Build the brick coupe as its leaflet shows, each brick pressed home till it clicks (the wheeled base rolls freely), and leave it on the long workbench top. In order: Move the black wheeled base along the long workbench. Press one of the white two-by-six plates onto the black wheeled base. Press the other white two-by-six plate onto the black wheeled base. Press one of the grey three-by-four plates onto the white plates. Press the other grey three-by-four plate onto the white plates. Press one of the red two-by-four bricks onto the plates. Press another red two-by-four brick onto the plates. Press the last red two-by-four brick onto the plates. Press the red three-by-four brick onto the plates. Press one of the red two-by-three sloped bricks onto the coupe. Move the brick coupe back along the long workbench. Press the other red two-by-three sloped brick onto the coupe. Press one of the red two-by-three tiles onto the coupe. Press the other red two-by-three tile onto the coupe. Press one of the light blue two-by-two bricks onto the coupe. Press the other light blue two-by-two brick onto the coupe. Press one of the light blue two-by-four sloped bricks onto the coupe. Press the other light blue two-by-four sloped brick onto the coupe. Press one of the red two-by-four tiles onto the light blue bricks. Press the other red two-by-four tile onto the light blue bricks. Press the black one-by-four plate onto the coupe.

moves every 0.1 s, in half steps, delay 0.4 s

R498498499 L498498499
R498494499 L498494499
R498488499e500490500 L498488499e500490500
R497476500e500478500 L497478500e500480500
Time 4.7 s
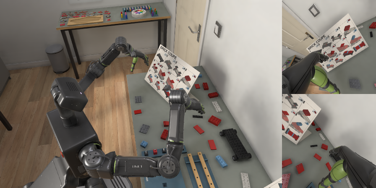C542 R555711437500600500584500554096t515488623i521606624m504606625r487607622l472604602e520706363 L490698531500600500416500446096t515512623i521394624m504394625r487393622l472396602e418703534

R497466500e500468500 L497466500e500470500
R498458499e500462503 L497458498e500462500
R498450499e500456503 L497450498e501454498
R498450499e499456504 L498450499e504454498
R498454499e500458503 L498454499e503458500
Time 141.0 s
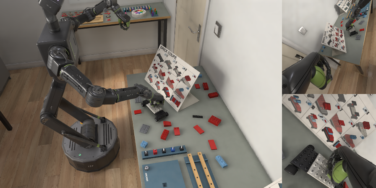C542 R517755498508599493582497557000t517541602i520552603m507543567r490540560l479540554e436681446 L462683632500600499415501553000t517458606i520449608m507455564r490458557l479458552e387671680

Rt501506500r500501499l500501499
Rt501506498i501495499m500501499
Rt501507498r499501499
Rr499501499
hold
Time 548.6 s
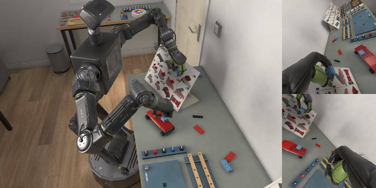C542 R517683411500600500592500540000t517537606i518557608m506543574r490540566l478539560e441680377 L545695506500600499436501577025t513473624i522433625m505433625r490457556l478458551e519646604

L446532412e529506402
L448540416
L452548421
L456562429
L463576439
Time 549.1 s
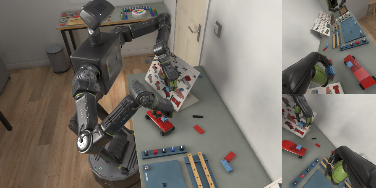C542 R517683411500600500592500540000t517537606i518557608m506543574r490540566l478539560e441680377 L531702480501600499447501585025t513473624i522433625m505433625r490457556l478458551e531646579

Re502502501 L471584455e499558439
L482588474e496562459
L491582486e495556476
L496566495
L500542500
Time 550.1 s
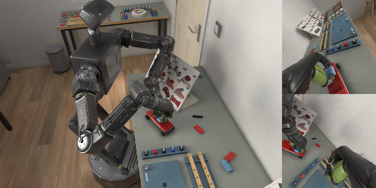C542 R517683411500600501592500540000t517537606i518557608m506543574r490540566l478539560e441680378 L518738456501600499447501585025t513473624i522433625m505433625r490457556l478458551e533668546

hold
L499498504
L501498506
hold
L499498504
hold
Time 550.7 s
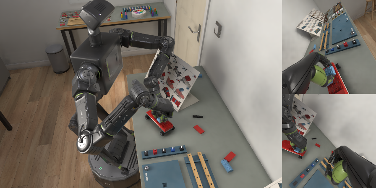C542 R517683411500600501592500540000t517537606i518557608m506543574r490540566l478539560e441680377 L518738456501600499447501585025t513473624i522433625m504433625r490457556l478458551e533669546

hold
L498504509500496500500
L498510513500492500500
L496516512
L497518508
L499518504
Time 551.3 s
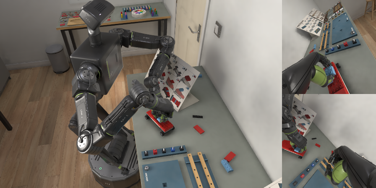C542 R517683411500600501592500540000t517537606i518557608m506543574r490540566l478539560e441680378 L518738456501600499447501585025t513473624i522433625m504433625r490457556l478458551e533669547

L499514502
L499506502
hold
hold
hold
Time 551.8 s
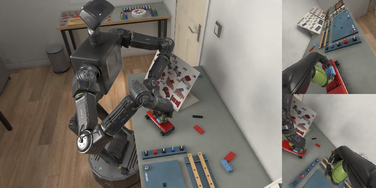C542 R517683411500600501592500540000t517537606i518557608m506543574r490540566l478539560e441680378 L518742458501600499444501583025t513473624i522433625m504433625r490457556l478458551e533673547

hold
L500498503500498500500
L502498501
L502500501
hold
L502502504
hold
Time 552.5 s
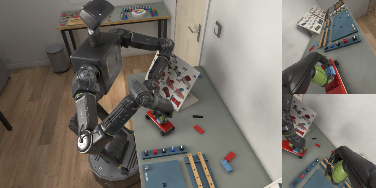C542 R517683411500600501592500540000t517537606i518557608m506543574r490540566l478539560e441680378 L518743458501600499444501583025t513473624i522433625m504433625r490457556l478458551e533673547

L499502504
L499502504
L500506503
L500510503
L499512504
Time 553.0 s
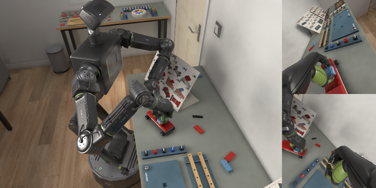C542 R517683411500600501592500540000t517537606i518557608m506543574r490540566l478539560e441680378 L518744458501600499443501582025t513473624i522433625m504433625r490457556l478458551e533674547

L501518506
L501518506e498506496
L501520506e498506496
L500524507e497514498
L500498503500500500500t507456479i499522492m501521491
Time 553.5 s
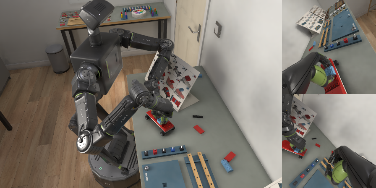C542 R517683411500600501592500540000t517537606i518557608m506543574r490540566l478539560e441680378 L518745458501600499444501583025t513473624i522433625m504434624r490457556l478458551e533675547

L500498503
hold
hold
hold
hold
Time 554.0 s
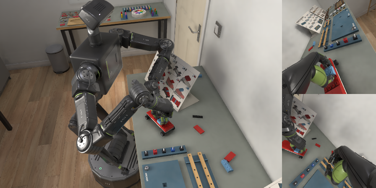C542 R517683411500600501592500540000t517537606i518557608m506543574r490540566l478539560e441680378 L518745458501600499444501583025t514473624i523433625m505433625r490457556l478458551e533674547

hold
hold
hold
L499504502
L499510502
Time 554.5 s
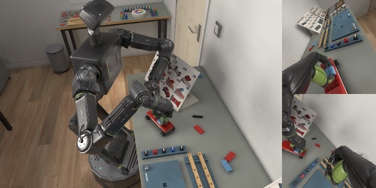C542 R517683411500600501592500540000t517537606i518557608m506543574r490540566l478539560e441680378 L519745458501600499444502583025t515473624i524434625m506433625r490457556l478458551e533674547

L498514503
L496518505
L496520502506500499500
L496522502511500498500
L495522504505500494500
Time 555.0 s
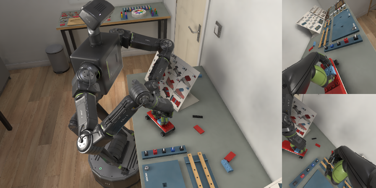C542 R517683411500600501592500540000t517537606i518557608m506543574r490540566l478539560e441680378 L519745457501600498444502583025t515473624i524434625m506433625r490457556l478458551e533675547

L493522510492500491500
L493522512487502500500
L496522512487502510500
L500522507496502515500
L500522503508500513500
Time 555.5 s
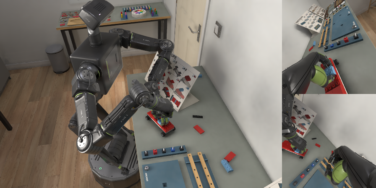C542 R517683411500600501592500540000t517537606i518557608m506543574r490540566l478539560e441680378 L519745457504600502443501582025t514473624i524434625m506433625r490457556l478458551e532674544

L499520502510500503500
L494520505503500492500
L491520508500500490500
hold
hold
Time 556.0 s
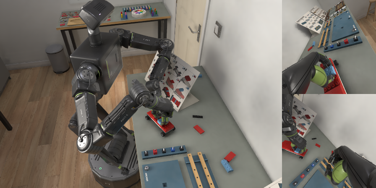C542 R517683412500600500592500540000t517537606i518557608m506543574r490540566l478539560e441680378 L519745457496600497444500583025t514473624i524433625m506433625r490457556l478458551e533675548

hold
L498502503
L496506505
hold
hold
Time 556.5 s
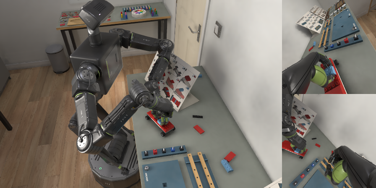C542 R517683412500600500592500540000t517537606i518557608m506543574r490540566l478539560e441680378 L519745457501600498443502582025t514473624i524433625m506433625r490457556l478458551e532675547

hold
hold
hold
hold
hold
